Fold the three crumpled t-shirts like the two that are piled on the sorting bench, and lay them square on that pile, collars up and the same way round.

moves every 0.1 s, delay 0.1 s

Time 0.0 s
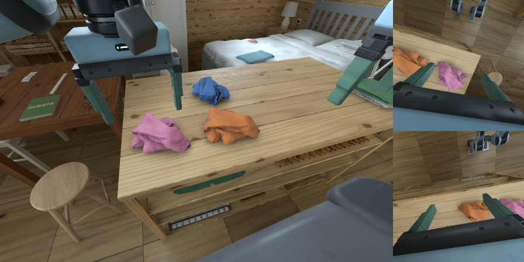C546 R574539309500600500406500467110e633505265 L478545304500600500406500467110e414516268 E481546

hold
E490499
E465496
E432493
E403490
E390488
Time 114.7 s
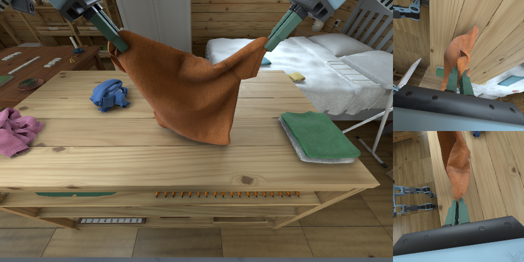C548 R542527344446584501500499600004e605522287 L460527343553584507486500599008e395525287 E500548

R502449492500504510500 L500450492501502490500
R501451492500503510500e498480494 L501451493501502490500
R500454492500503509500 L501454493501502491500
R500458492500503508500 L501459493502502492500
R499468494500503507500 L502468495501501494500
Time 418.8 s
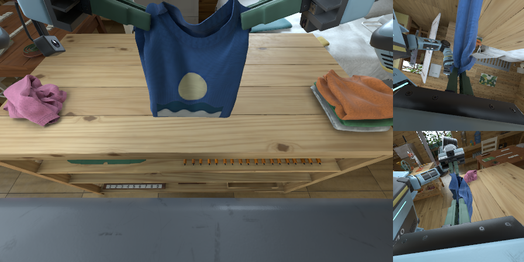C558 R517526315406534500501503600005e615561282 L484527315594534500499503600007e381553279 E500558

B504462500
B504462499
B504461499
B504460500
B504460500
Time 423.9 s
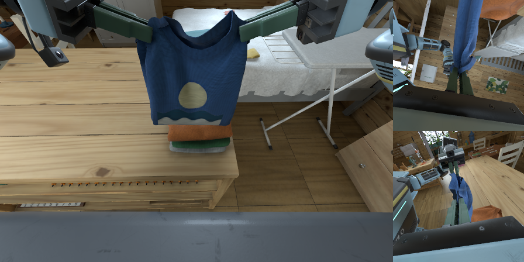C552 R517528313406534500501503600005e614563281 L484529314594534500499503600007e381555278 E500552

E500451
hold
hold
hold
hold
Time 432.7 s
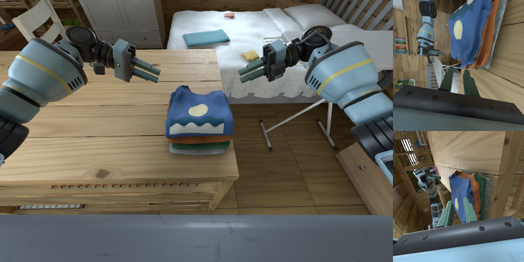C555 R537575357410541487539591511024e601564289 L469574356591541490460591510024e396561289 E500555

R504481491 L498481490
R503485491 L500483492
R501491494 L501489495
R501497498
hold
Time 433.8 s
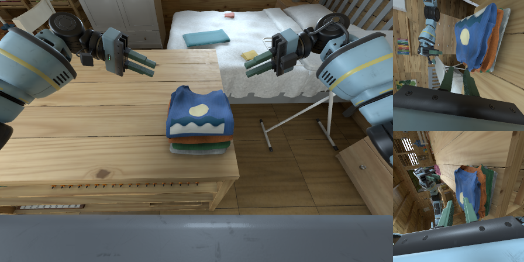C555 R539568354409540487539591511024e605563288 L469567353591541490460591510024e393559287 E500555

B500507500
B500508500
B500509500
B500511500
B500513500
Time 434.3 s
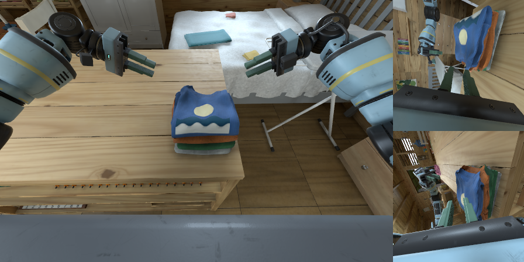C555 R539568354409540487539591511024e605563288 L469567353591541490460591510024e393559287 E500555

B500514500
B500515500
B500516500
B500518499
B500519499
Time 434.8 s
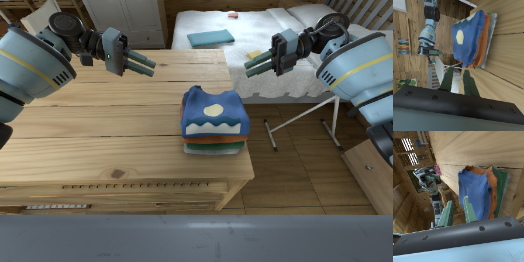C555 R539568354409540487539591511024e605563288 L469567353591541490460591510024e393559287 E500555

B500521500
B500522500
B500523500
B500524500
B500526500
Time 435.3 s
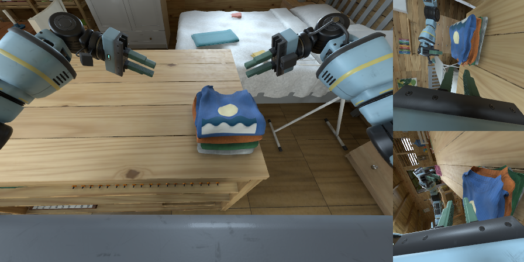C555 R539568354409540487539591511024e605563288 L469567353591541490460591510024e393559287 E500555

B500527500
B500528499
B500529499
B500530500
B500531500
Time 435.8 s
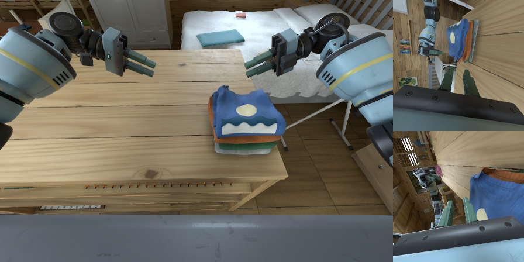C555 R539568354409540487539591511024e605563288 L469567353591541490460591510024e393559287 E500555

B500532500
B499533500
B499534500
B500535499
B500536499
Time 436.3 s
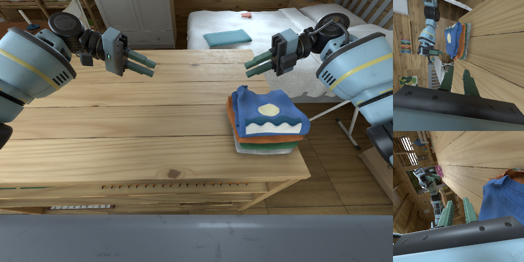C555 R539568354409540487539591511024e605563288 L469567353591541490460591510024e393559287 E500555

B500537500
B500537500
B500537500
B500538499
B500539499
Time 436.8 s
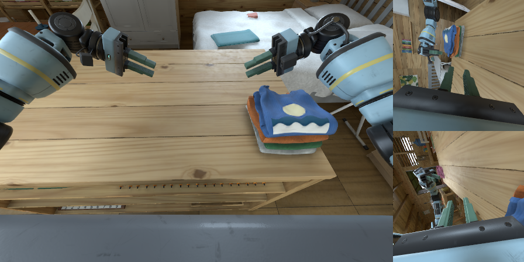C555 R539568354409540487539591511024e605563288 L469567353591541490460591510024e392559287 E500555

B500540500
B500540500
B500540500
B500540499
B500541499
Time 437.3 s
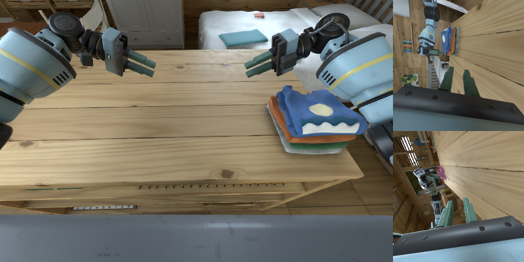C555 R539568354409540487539591511024e605563288 L469567353591541490460591510024e393559287 E500555

B500542500
B500542500
B500542500
B500542499
B500541500
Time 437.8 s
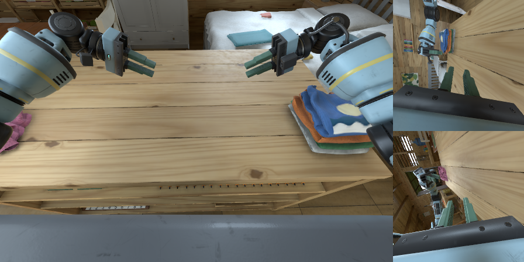C555 R539568354409540487539591511024e605563288 L469567353591541490460591510024e393559287 E500555

B500542500
B499542500
B499541499
B500541499
B500541499
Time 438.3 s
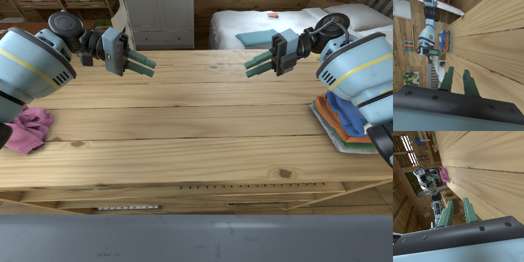C555 R539568354409540487539591511024e605563288 L469567353591541490460591510024e393559287 E500555

B500541500
B500540500
B500541500
B500540499
B500539500
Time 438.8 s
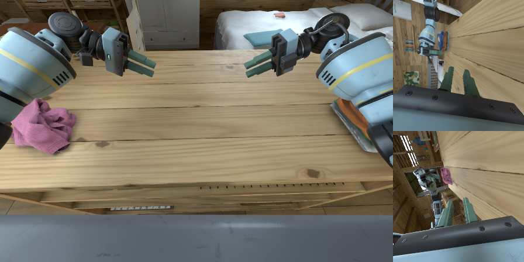C555 R539568354410540487539591511024e605563288 L469567353591541490460591510024e393559287 E500555

B500539500
B500538500
B500537499
B500537499
B500536500
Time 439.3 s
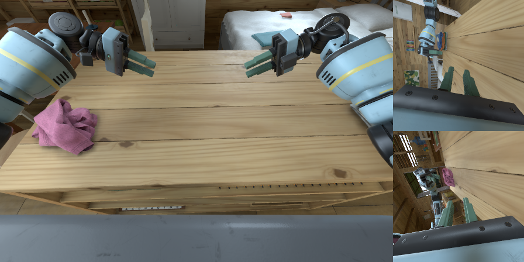C555 R539568354409540487539591511024e605563288 L469567353591541490460591510024e393559287 E500555

B500535500
B500534500
B500534499
B500533500
B500532500
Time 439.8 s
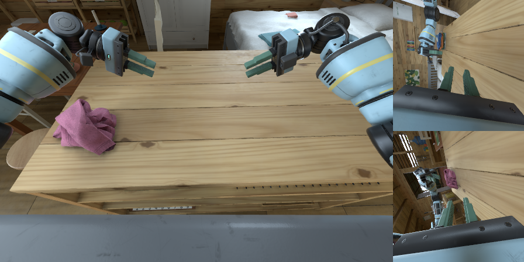C555 R539568354409540487539591511024e605563288 L469567353591541490460591510024e393559287 E500555

B500531500
B500530499
B500529499
B500527500
B500526500
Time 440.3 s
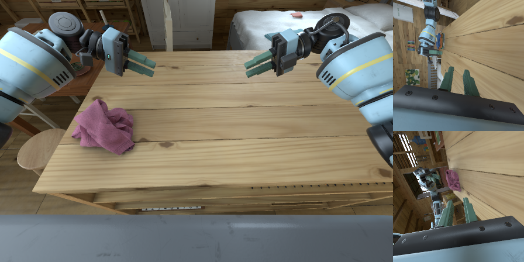C555 R539568354410540487539591511024e605563288 L469567353591541490460591510024e393559287 E500555

B499525500
B499524500
B500523500
B500522500
B500520500
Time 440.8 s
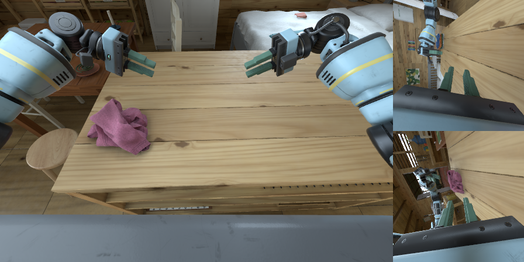C555 R539568354409540487539591511024e605563288 L469567353591541490460591510024e393559287 E500555

B500519500
B500517499
B500516499
B500515500
B500514500
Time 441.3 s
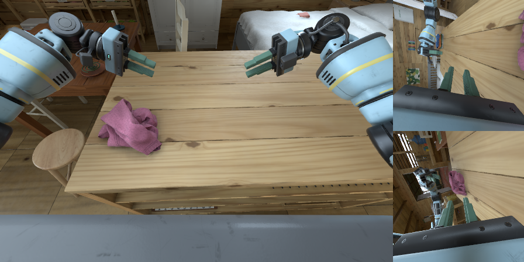C555 R539568354409540487539591511024e605563288 L469567353591541490460591510024e393559287 E500555

B500512500
B500510500
B500509500
B500507500
B500506500
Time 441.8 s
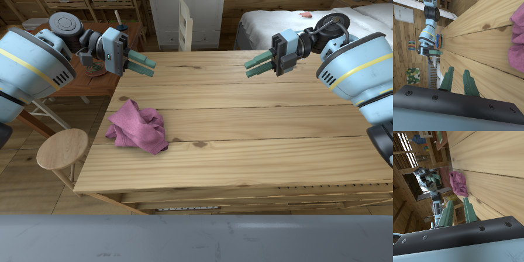C555 R539568354410540487539591511024e605563288 L469567353591541490460591510024e393559287 E500555

B500505500
hold
B500501500
hold
hold
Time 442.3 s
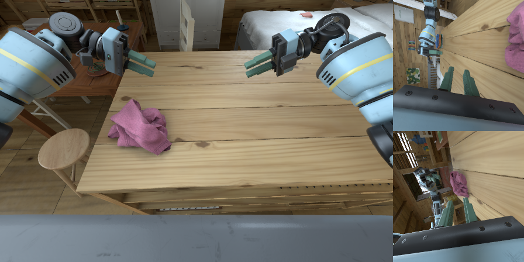C555 R539568354409540487539591511024e605563288 L469567353591541490460591510024e393559287 E500555

hold
R500500500500500500504
R500500500503499500500 L499499500501500500500
R500500500506498499500 L498499500503501500500
R499501498510497499500 L496498499504502499500
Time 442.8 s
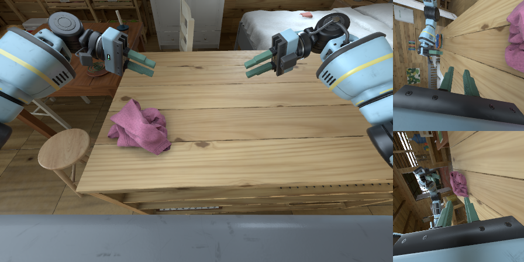C555 R539568354410541487540591515028e605563288 L468567353591541491460591512024e392559287 E500555

R497501496512495499500 L494498499505502499504
R494501494514494499500 L493498498506502499500
R492501492516494499504 L492497498507502499497
R491501491517495499500 L491497497507502499500
R489500491517494498507 L491496497507502499500
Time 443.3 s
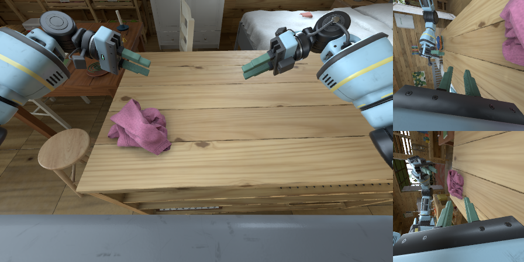C555 R536569350412546491538582543032e608565285 L464565352591540492463590524025e390559285 E500555

R487501489517494498500 L491497497508503499500
R485502488517494499500 L492496498508503499500
R485502486517494499500 L491496497507502499500
R484502485516494499505 L490496497507502499500
R483502485516494499500 L489496496507503499505
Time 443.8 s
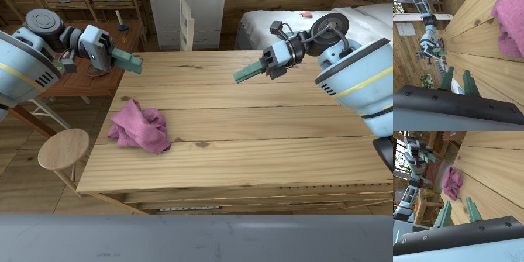C555 R528570343414551496534563570040e610568282 L459563350592540493466586538025e387560282 E500555

R482503486517494498505 L490496496507503499500
R479505483516495495500 L490496497508503499500
R475507479514497492506 L489495497509503499500
R469510475513498490500 L488494496510503499500
R465512472513498490506 L487495496510503499500
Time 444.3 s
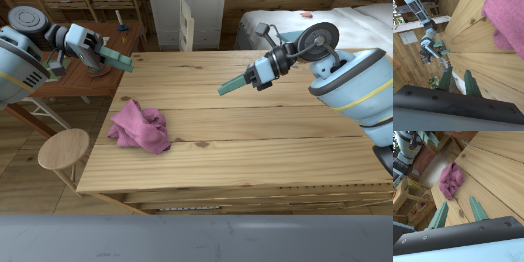C555 R515573333421560505533536587051e611569282 L454561348592539494470579553030e383560280 E500555

R463514472512498490500 L488495497509503499503
R462516473511498490505 L489496497509503499500e493497494
R462518474511499490500 L489495496509503499497
R463519476512499490506 L488494495509503499500
R467517483510500491500 L489493495511503499500
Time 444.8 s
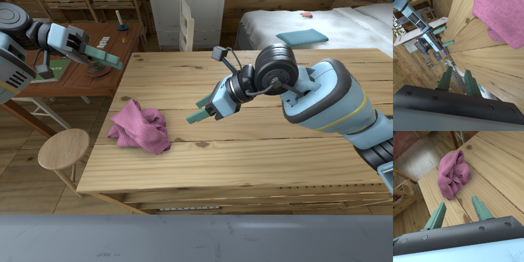C555 R495582319433572518535510593068e601570288 L447558346592538496474569567030e380559277 E500555

R472515489507502491504 L490492495513503499504
R475513493502506492500 L490491494515504499500
R476511494498508493504 L490490493517504499503
R478511494496509494500 L491490492517504499500
R480512494496509494504 L493490491517504499503
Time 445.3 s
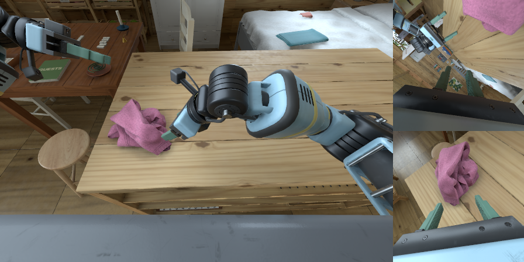C555 R481589314446580526545501589076e584570295 L442553343593537500481548586036e376560272 E500555

R482511495496510494500 L492490491517504498500
R483509495496510494503 L492490490517504498500
R484508496497509494500 L492489489518504499500e490498488
R487508497497509494504 L493488488517504499504
R490507498497509494500 L494488489516504499500
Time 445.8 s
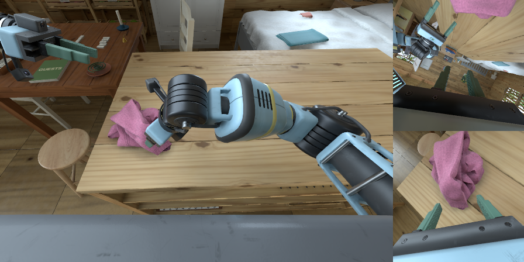C555 R472594312460587529561501580087e568569297 L438547337594534505488518598043e371560266 E500555

R492506499497508495500 L496491490514504499500
R495504499497506496500 L496493492511503499500
R497503499498504497500 L497494494508502499500
hold
R499501500500500500504 L500499499501500500504
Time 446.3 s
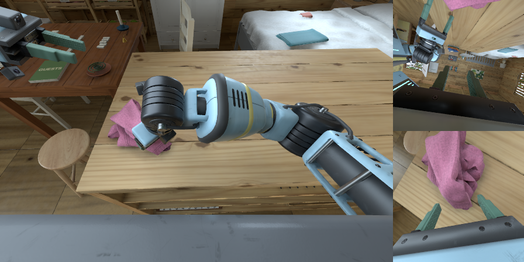C555 R469597312469591529568500573087e561568298 L436544333595531507493500600043e369560262 E500555

R500500500500500500500
R500500500500500500497
L500500500500500500497
hold
hold
R500505500 L500500500500500500507
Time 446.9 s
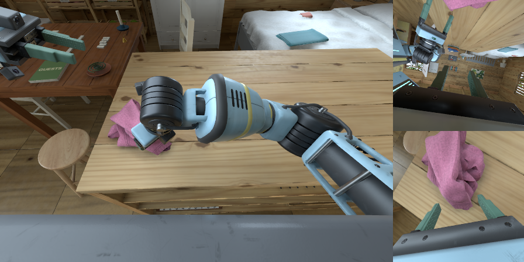C555 R469596312469591529568500573088e561568298 L436544333595531507493500600047e369560262 E500555

R501511500500500500503
R501517500
R501520500
R501522500
R501523499
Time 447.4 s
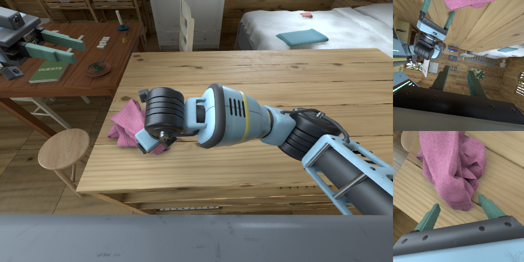C555 R470604312469591529568500573091e562572296 L436544333595531507493499600044e369560262 E500555

R501519499
R500513499500500500504
R500507500
R500502500500500500497
hold
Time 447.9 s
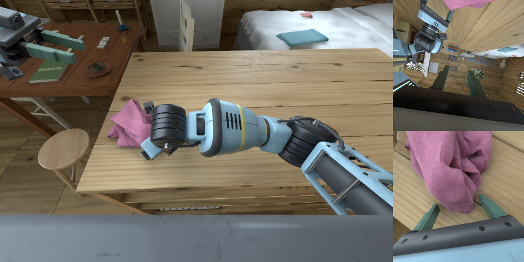C555 R470612311469591529568500573095e563575295 L436544333595531507493500600044e369560262 E500555

R500500500
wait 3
R500501500
R500501501500500500487
hold
R500500500
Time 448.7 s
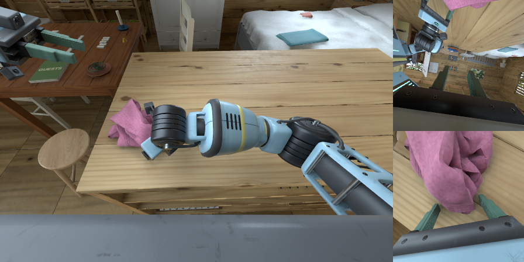C555 R470612312469591529568500573084e563576295 L436544333595531507493500600044e369560262 E500555

hold
R500500500500500500487
hold
hold
R499501500
